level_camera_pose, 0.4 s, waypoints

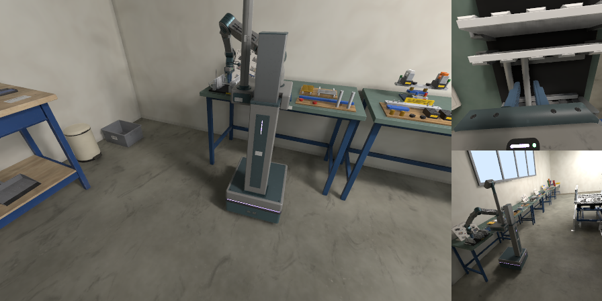R 34 504 1812, 0 100 0, -40 0 -92, 27. Base. Camera 569, 0 57 82, 100 0 0
R509626703500600500460500408027 B500500500

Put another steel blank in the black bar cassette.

R511601703500600501460501408027
